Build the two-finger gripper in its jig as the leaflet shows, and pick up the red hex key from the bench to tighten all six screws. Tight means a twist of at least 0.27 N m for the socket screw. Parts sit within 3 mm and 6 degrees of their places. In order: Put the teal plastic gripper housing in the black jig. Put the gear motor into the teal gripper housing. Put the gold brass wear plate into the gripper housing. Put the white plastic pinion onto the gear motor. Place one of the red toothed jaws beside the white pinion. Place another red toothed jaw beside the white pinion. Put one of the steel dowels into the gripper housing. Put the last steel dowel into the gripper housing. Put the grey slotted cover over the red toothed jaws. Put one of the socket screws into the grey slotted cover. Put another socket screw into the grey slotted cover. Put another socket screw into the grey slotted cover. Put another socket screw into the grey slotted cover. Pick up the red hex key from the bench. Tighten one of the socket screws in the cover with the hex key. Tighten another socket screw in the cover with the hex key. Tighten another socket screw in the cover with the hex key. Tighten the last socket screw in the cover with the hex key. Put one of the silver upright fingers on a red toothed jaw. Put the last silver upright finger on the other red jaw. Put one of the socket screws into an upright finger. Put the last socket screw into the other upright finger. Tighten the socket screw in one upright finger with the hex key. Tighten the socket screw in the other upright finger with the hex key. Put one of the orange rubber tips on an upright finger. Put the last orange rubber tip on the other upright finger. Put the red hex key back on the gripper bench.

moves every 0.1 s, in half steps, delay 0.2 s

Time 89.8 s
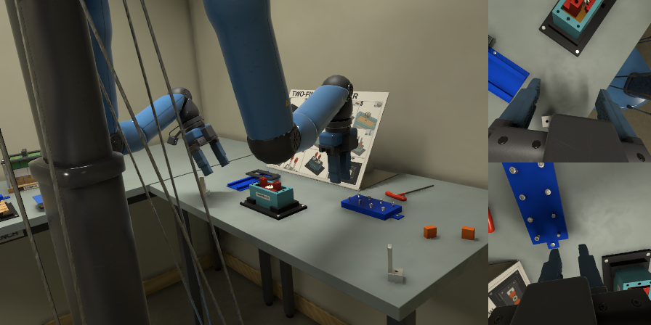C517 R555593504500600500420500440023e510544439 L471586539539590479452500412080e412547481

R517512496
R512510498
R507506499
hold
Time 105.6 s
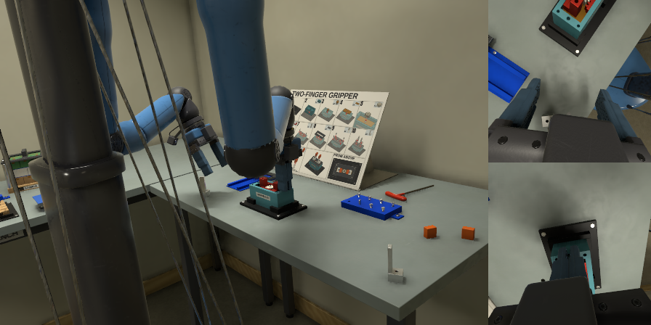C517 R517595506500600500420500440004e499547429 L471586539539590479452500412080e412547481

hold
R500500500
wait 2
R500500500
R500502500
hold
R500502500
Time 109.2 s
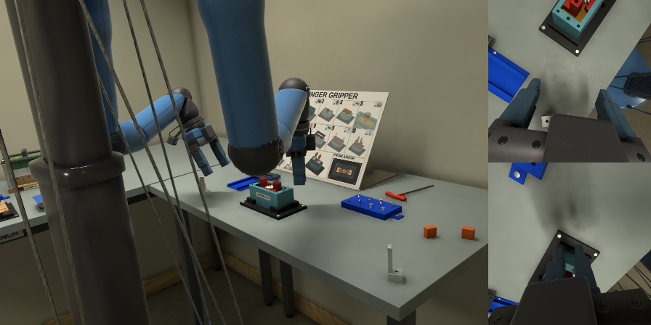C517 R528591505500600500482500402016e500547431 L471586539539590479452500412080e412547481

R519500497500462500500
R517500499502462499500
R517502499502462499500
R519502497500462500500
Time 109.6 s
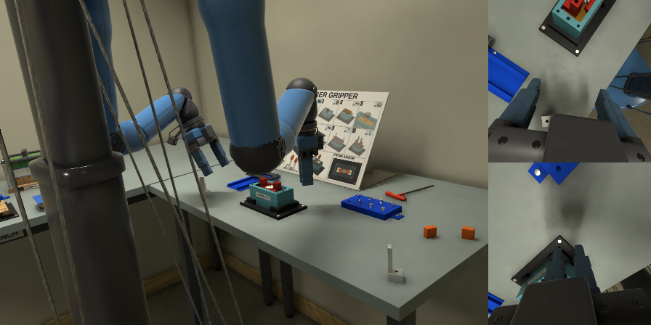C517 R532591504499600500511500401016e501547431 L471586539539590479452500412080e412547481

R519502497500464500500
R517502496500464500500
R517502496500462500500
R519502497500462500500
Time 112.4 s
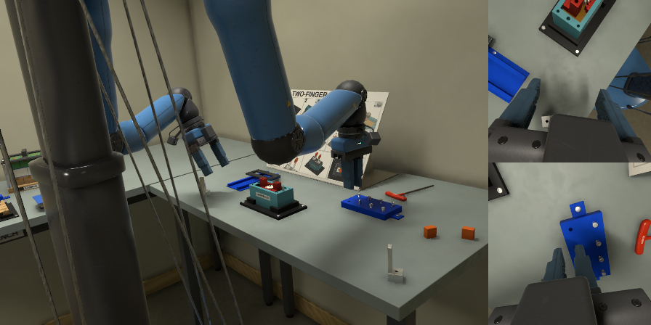C517 R560595500500600500583500555017e511544438 L471586539539590479452500412080e412547481

R507534499
R503526500
R501518502
R500512500
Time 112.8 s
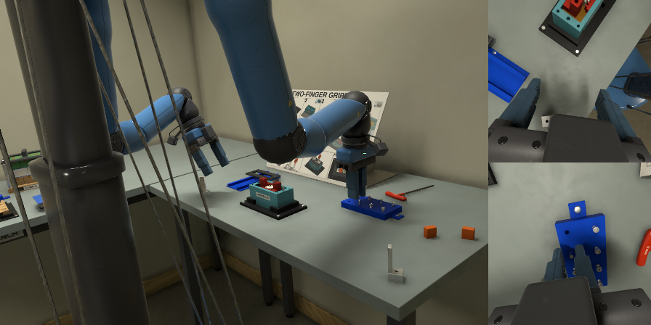C517 R562603500500600500580501560017e512544438 L471586539539590479452500412080e412547481

R500506500
R499504498
hold
R500500500
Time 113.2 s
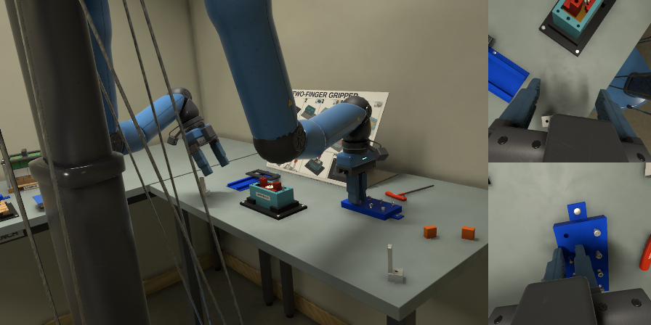C517 R562605500500600500580500560017e512544438 L471586539539590479452500412080e412547481

hold
hold
R500500500500500500483
hold
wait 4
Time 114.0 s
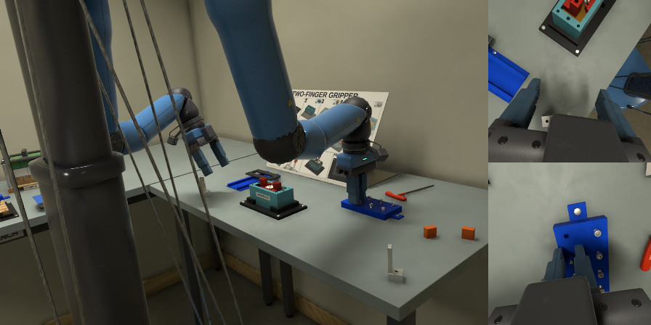C517 R562605500500600500580500560006e512544438 L471586539539590479452500412080e412547481

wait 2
R500496500
R500494500
R500490500
R500484500
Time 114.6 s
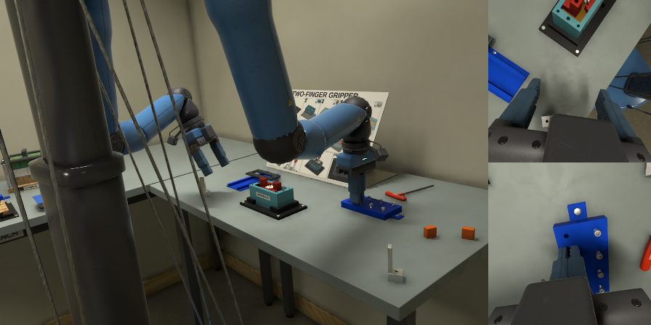C517 R562605500500600500580500560004e512544438 L471586539539590479452500412080e412547481

R497476500
R493466501
R485450504
R478438508
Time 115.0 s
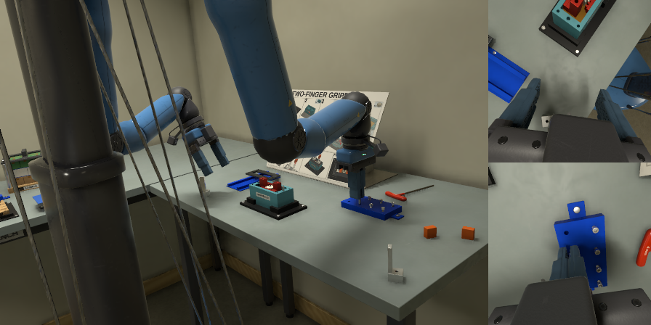C517 R562601500500600500580500560004e512544438 L471586539539590479452500412080e412547481

R462446516
R448462525
R436480533
R426492536500500500500
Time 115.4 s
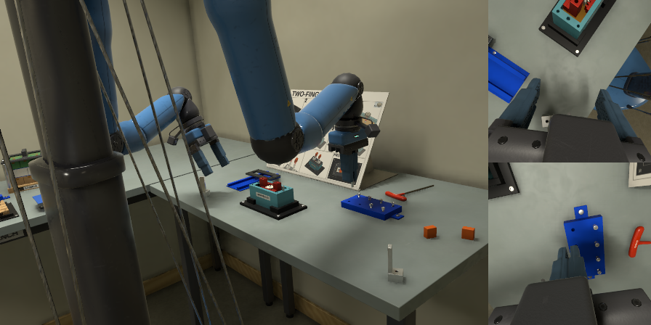C517 R557590502500600500580500560004e510544438 L471586539539590479452500412080e412547481

R424496537
R424496537
R424496537
R424496537
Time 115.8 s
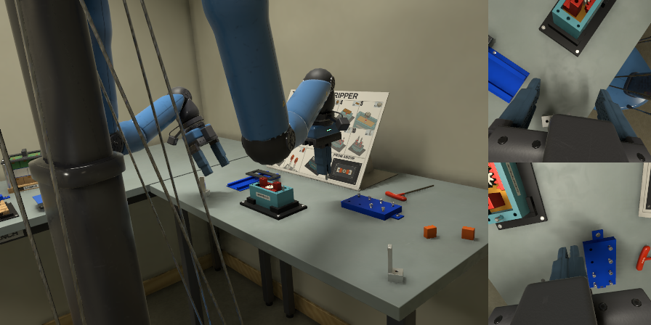C517 R539587511501600500580500560004e506545440 L471586539539590479452500412080e412547481

R424496537
R424496537
R424494537
R424494537
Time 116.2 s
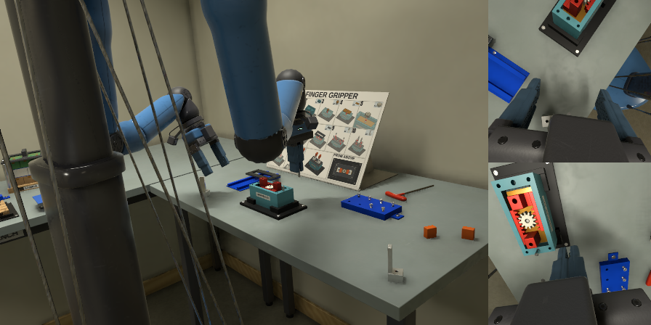C517 R524586518501600500580500560004e503544443 L471586539539590479452500412080e412547481

R427498535
R436500533
R451506525
R466514515
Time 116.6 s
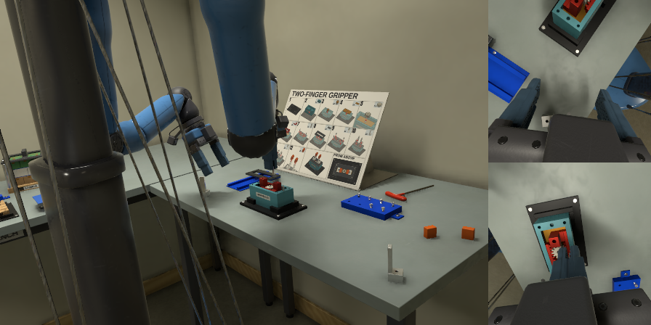C517 R506585527501600499580500560004e499542450 L471586539539590479452500412080e412547481

R478518508
R485518504
R493514501
R497510500
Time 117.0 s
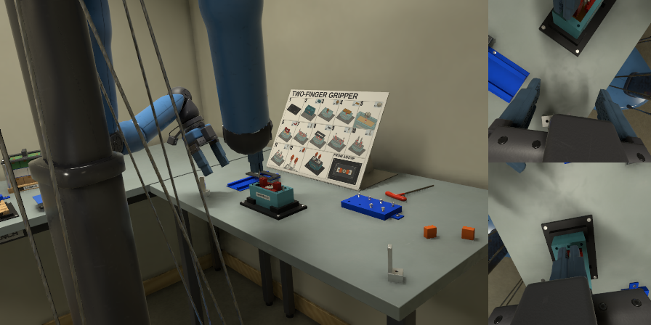C517 R499588530500600500580500560004e497542451 L471586539539590479452500412080e412547481

R500508500
R500506500
hold
hold
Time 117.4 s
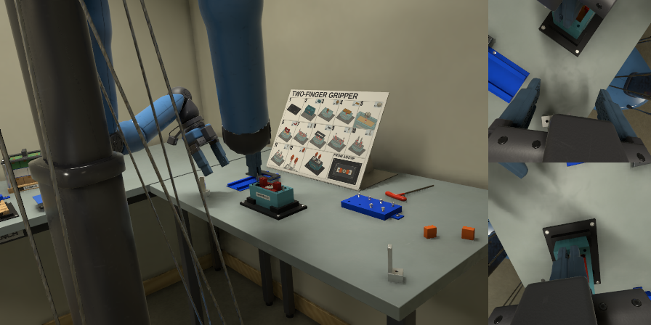C517 R498591531500600500580500560004e497542451 L471586539539590479452500412080e412547481

hold
hold
R500500500
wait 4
R502500499
hold
R503500500
hold
hold
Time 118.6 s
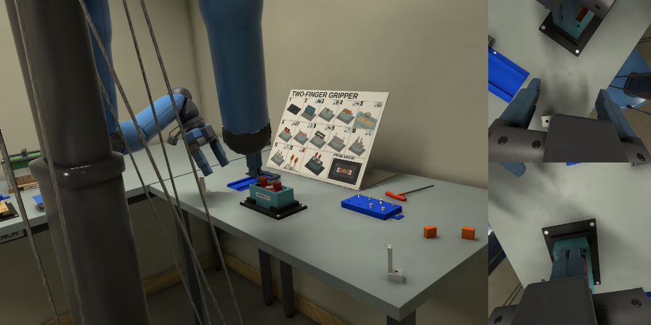C517 R498591531500600500580500560004e497542451 L471586539539590479452500412080e412547481

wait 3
R500500497
R500502497
R500504500
R500504500
R500504500
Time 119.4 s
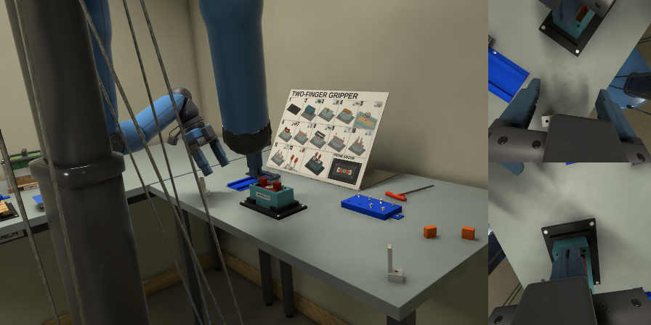C517 R499591530500600500580500560004e497542451 L471586539539590479452500412080e412547481

R500506500
R500506500
R500506500
R499506498
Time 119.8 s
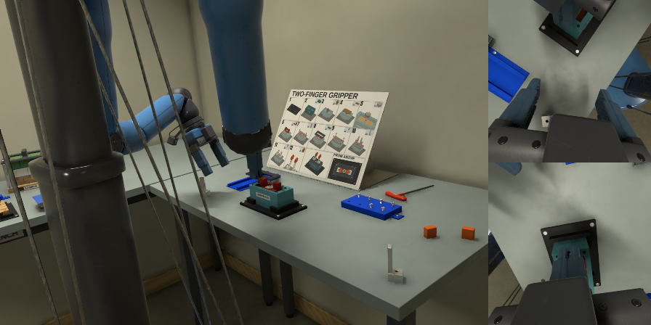C517 R499593530500600500580500560004e497542451 L471586539539590479452500412080e412547481

R499506498
R502506499
R502506499
R502508499
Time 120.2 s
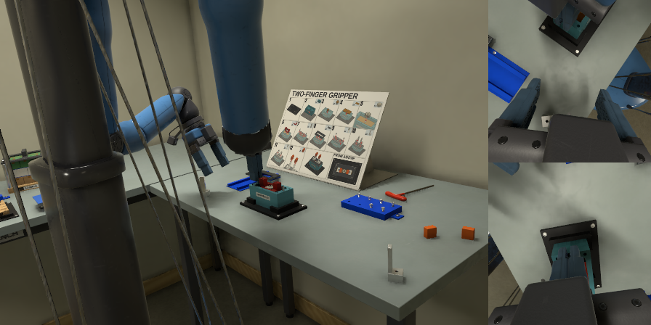C517 R498594530500600500580500560004e497542451 L471586539539590479452500412080e412547481

hold
hold
R500504500
R499502498
hold
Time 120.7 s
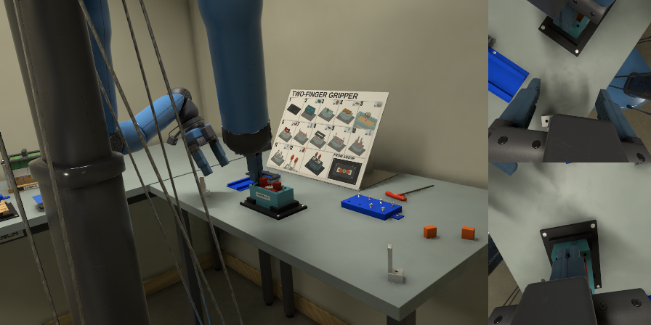C517 R499594530500600500580500560004e497542451 L471586539539590479452500412080e412547481

hold
hold
R502500499500500500515
R502500499500500500508
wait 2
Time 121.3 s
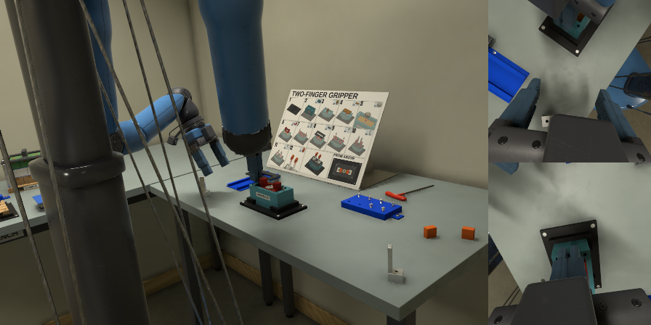C517 R499594530501600500580500560004e497542450 L471586539539590479452500412080e412547481

hold
R500500500
hold
hold
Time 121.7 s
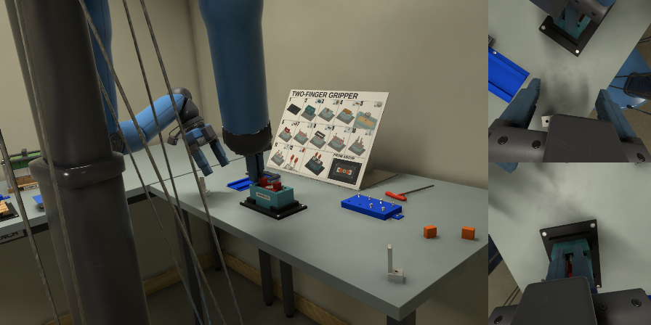C517 R499594530500600500580500560012e497542450 L471586539539590479452500412080e412547481

R498496501 L508500509503504503500
R498490501500500500503 L515500521505506506500
R500484500 L524500535508510509500
R505480496500500500508 L531502544509514514500
R511478488501498502500 L542502556511518517500
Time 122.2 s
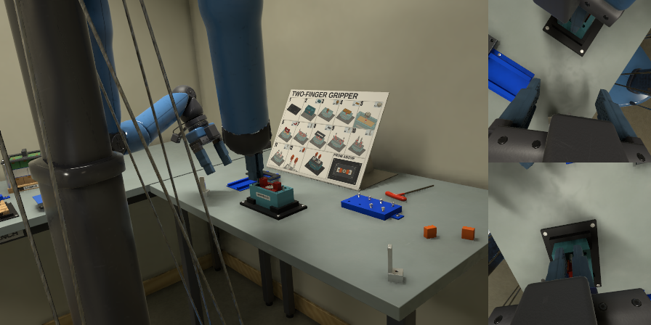C517 R498593530501600500580500560012e497542451 L473586542535591480449501414080e413547484

R519478479503496503516 L547500565514518517500
R533482467505492506500 L549500568514520517500
R542488457508488509509 L551500567514520517500
R549492449510488509500 L549502566517520517500
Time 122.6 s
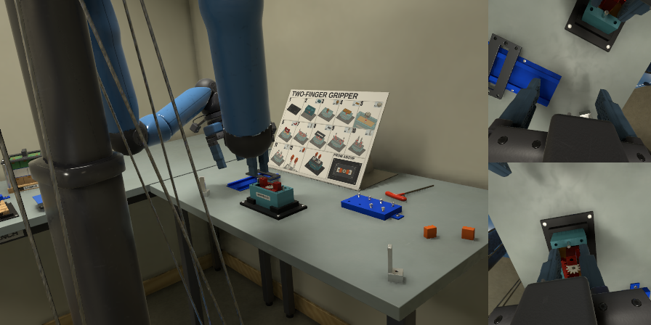C517 R502588527499600502579500562028e498543448 L483587555521596485438501422081e422547499

R553494445510488509508 L549504566517520517500
R555494444510486509500 L548512564514518514500
R553494445510486509508 L546520561512516511500
R552496446509486511500 L539524553509512508500
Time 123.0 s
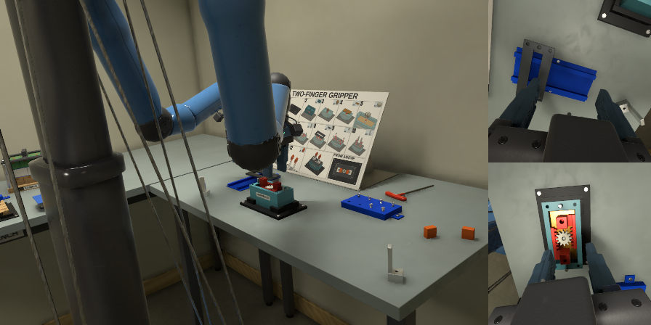C517 R515586514489599510571500570045e500546433 L496589572505600494425500434080e439542517

R551500449510484512508 L533524543508510506500
R550500453513480515500 L524520529
R548500455514480520506 L514512517503502500500
R542502460513482518500 L506504508
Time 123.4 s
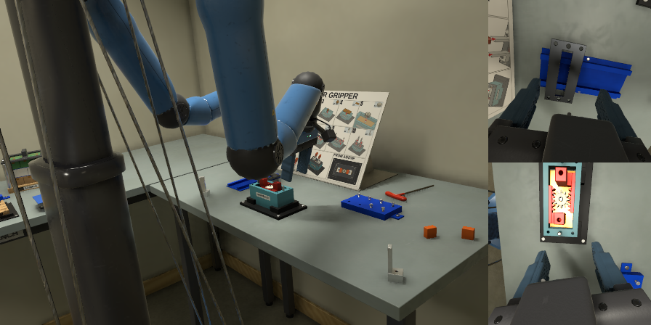C517 R526585503477596517561501579061e500547425 L503594582500600499420499440080e448536524

R534502466512484514503
R528500477508488509500
R520500483505492506500
hold
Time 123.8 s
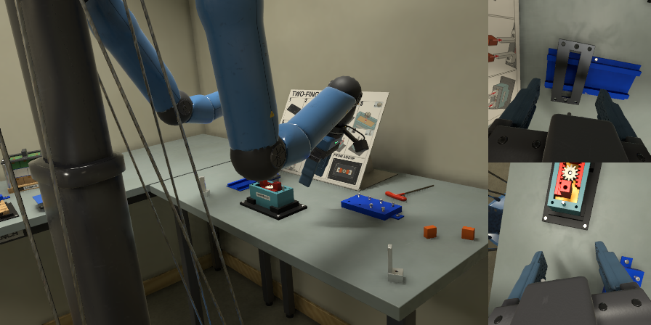C517 R534586495465591522552500585070e501547425 L504594583500600500420500440080e449536525

R503500497
hold
hold
hold
hold
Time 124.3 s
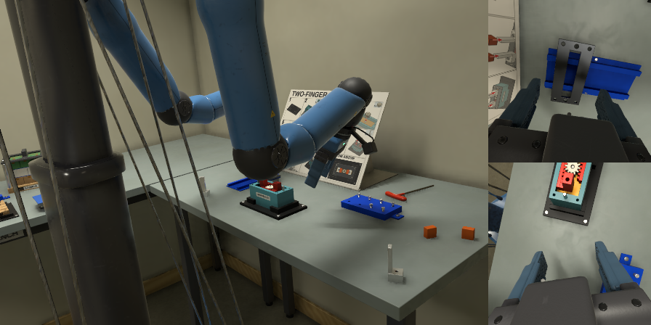C517 R536586494463590522550499587070e502547425 L504594583500600500420500440080e449536525

hold
R498500501498500501500
hold
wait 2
L500506500500500500503
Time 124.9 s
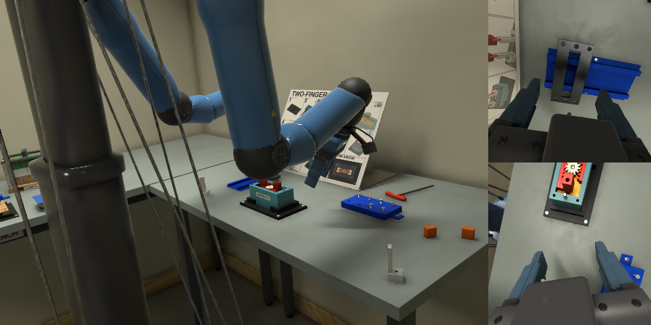C517 R536586494462590521550500587070e503547426 L504594583500600500420500440080e449536525

L500512500500500500495
L500520500
L500526500502500499489
L500532500
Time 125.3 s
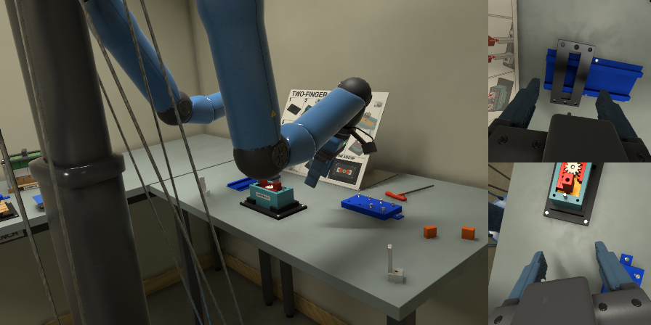C517 R536586494462590522550500587070e503547426 L504597583500600500420500440082e449536525

L500532500
L500526500
L502520499
L502516499
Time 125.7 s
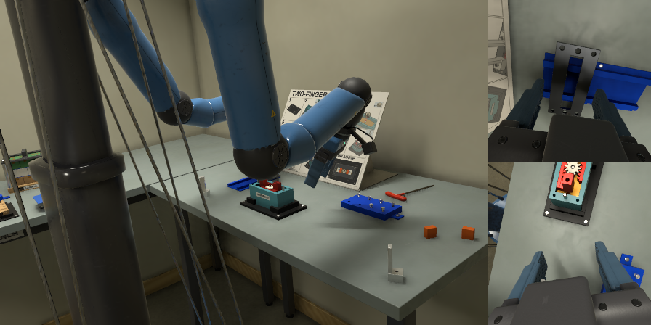C517 R536586494462590522550500587070e503547426 L504603583500600500420500440071e449536525

L500512500500500500503
L500508500
L500506500
L500504500
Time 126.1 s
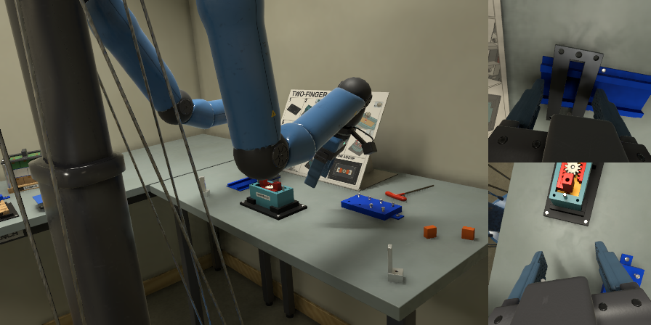C517 R536586494462590522550500587070e503547426 L504607583500600500420500440071e449535526

L499502498500500500503
L499502498500500500495
L500500500
hold
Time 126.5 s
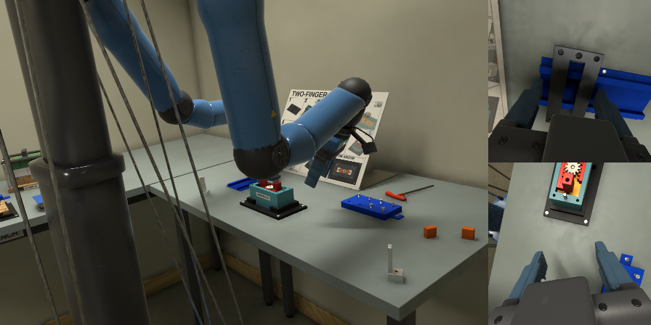C517 R536586494462590522550500587070e503547426 L504608582500600500420500440074e449535526

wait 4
L499500498500500500497
hold
L499500498500500500504
hold
hold
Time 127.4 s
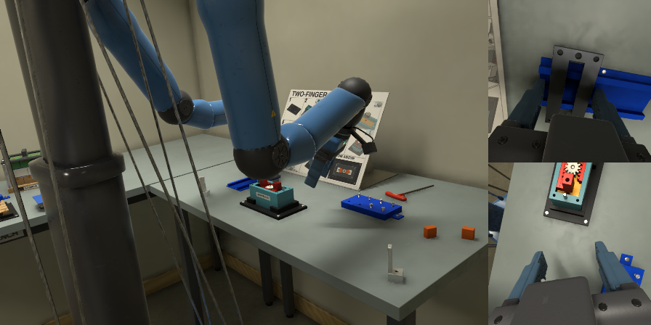C517 R536586494462590522550500587070e503547426 L504608582500600500420500440069e449535526

hold
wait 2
L500498500500500500490
hold
hold
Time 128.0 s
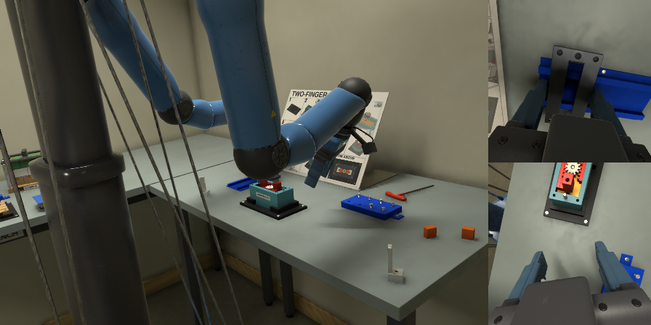C517 R536586494462590522550500587070e503547426 L504608582500600500420500440058e449535526

hold
L500498500500500500492
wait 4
L497500500
L497498500
hold
hold
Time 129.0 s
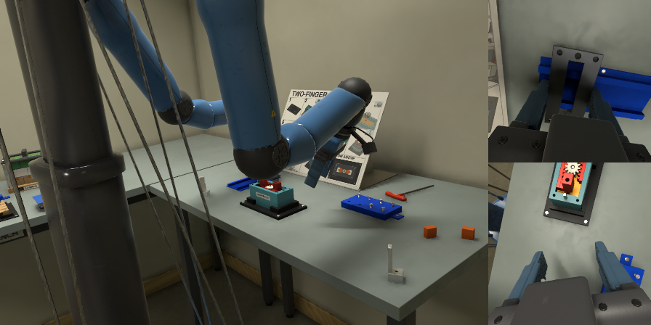C517 R536586494462590522550500587070e503547426 L504608582500600500420500440057e449536525

hold
L499488498
L500474497
L499458493
L500448487
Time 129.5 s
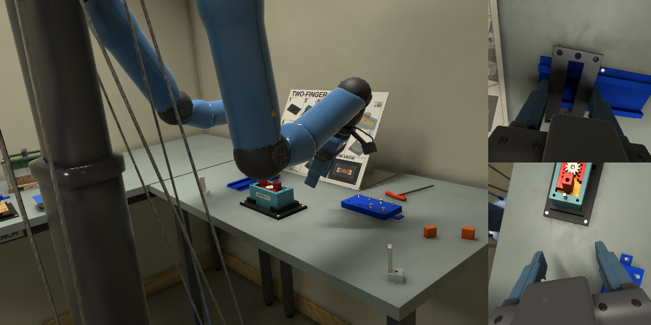C517 R536586494462590522550500587070e503547426 L504606582500600500420500440057e449536525

L499448474
L502452459
L504466442
L505480428
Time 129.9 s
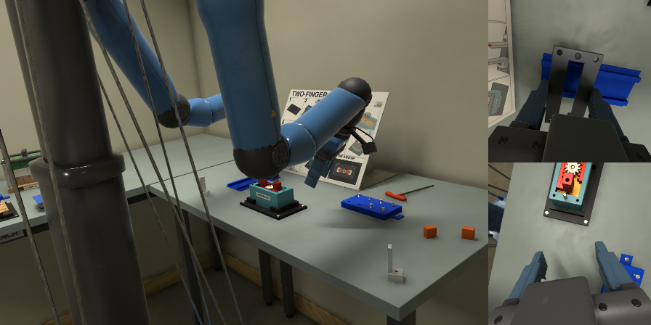C517 R536586494462590521550500587070e503547426 L504596579500600500420500440057e447538522

L505488418
L505490415
L505492415
L506494414
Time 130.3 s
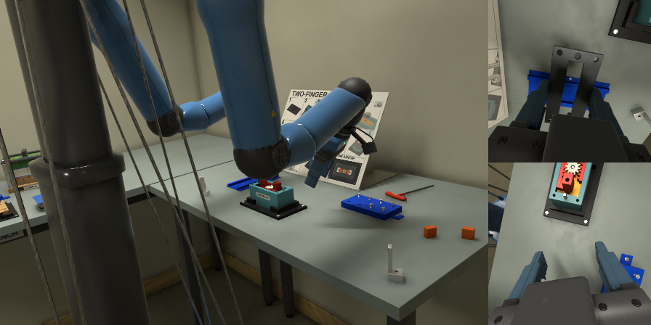C517 R536586494462590521550500587070e503547426 L505591562500600501420500440057e442542511

L506494414
L505494415
L505494418
L503494422
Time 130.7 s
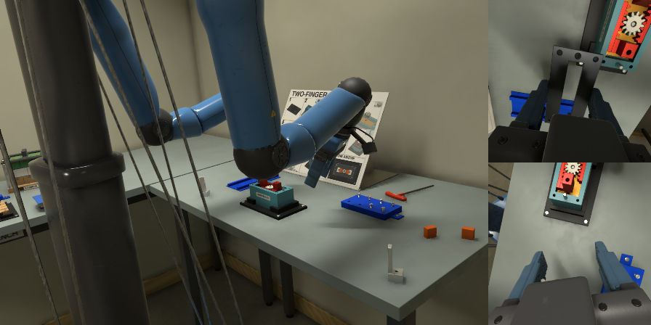C517 R536586494462590521550500587070e503547426 L506589545500600501420500440057e438544505

L503498435
L505500449
L503502463
L502504475
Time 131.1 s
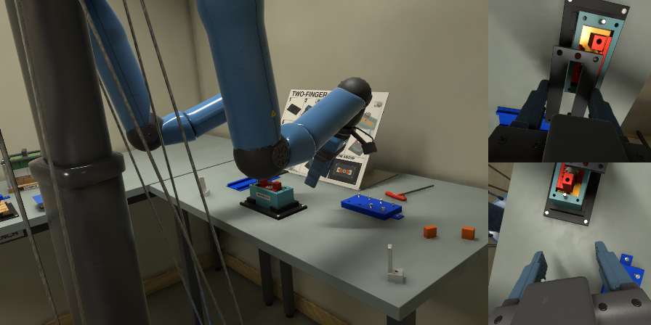C517 R535586494462590522550500587070e503547426 L507588528500600501420500440057e434546499

L502506480
L503506482
L501506486
L500506487
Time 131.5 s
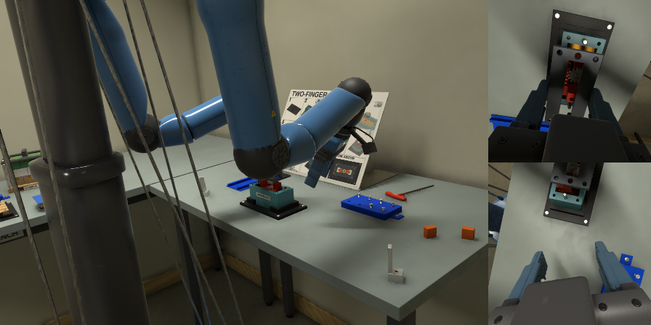C517 R536586494462590522550500587070e503547426 L507589521500600500420500440057e432546497

L499504490
L501500494
hold
hold
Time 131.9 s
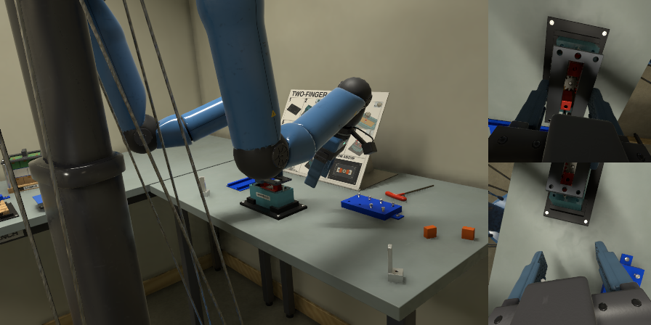C517 R536586494462590522550500587070e503547426 L508591519500600500420500440057e432546497

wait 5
L500500500
hold
L502502499
hold
L500502500
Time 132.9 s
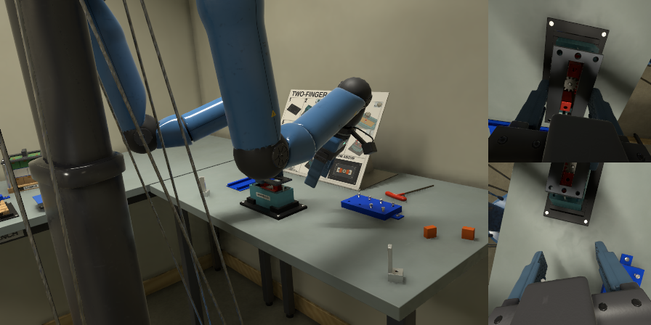C517 R536586494462590522550500587070e503547426 L508591518500600500420500440057e432546497

hold
L499502498
L499502498
L500504500
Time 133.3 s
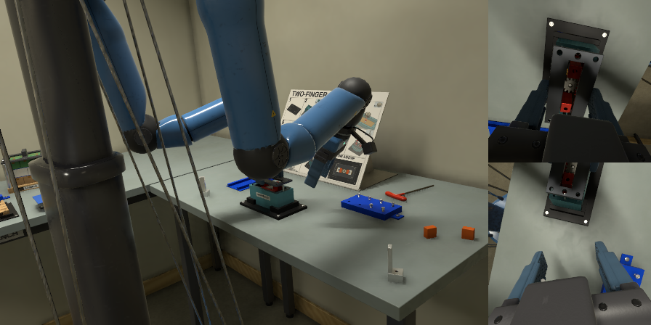C517 R536586494462590522550500587070e503547426 L508591518500600500420500440057e432546497

hold
hold
L500500500
hold
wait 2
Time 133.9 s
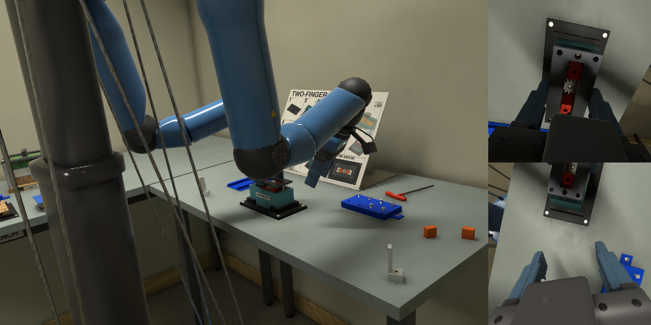C517 R536586494462590522550500587070e503547426 L508592518500600500420500440057e432546497

hold
L499500498
L499502498
L500502500
L500502500
L500502500
L500504500
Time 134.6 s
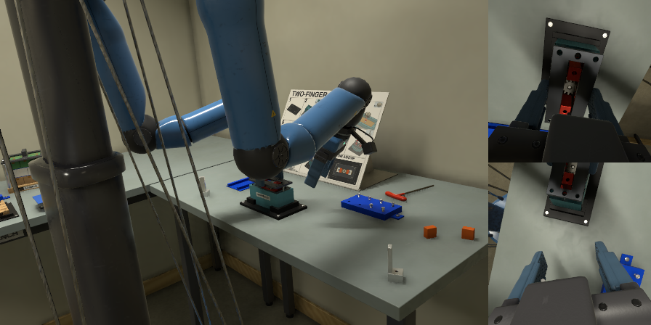C517 R536586494462590522550500587070e503547426 L508593518500600500420500440057e432546497

hold
L499502498
hold
hold
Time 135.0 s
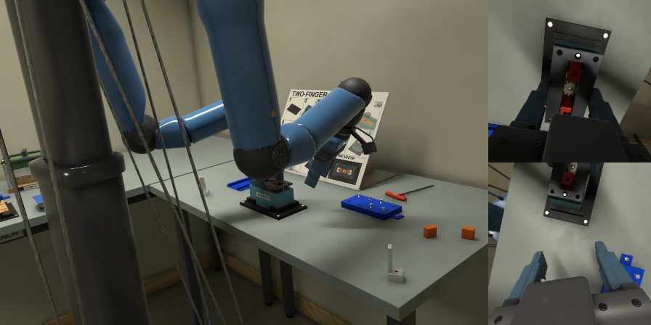C517 R536586494462590522550500587070e503547426 L508594518500600500420500440057e432546497

hold
L500500500
L500502500
L500504500
